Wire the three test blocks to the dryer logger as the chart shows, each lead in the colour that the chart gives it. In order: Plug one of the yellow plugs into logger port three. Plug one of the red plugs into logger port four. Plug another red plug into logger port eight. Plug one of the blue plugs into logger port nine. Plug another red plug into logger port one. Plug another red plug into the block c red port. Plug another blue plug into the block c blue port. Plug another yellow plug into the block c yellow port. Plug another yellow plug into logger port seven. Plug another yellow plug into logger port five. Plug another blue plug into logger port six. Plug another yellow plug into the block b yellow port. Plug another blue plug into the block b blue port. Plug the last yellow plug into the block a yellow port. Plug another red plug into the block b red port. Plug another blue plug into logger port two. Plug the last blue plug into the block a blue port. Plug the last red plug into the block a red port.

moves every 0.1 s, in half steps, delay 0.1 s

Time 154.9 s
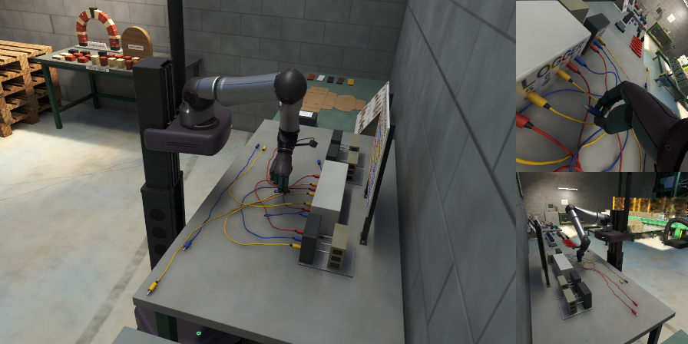C530 R538697555500600500477500403008t515534624i524558626m506555625r490542556l478542551e530585521

R571520478500514500500
R571514478500512500500
R564508480
R549502485e503514499
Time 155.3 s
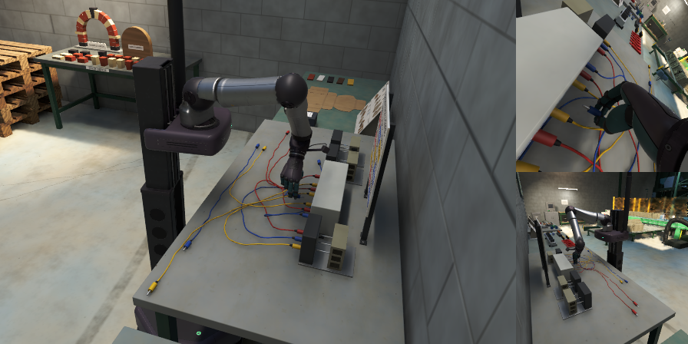C530 R548700552500600500470500405008t515534624i524558626m506555625r490542556l478542551e530588521

R536500489
R527500490
R520500492
R513498494
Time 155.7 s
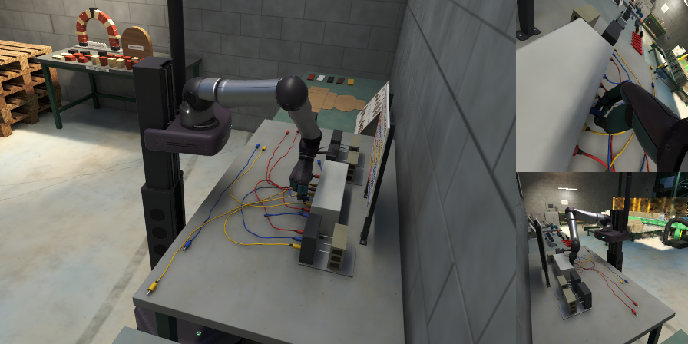C530 R556701550500600500469500405008t515534624i524558626m506555625r490542556l478542551e531590521

R505498498
hold
hold
R505500498t502520493i498489496m500491496r500501500
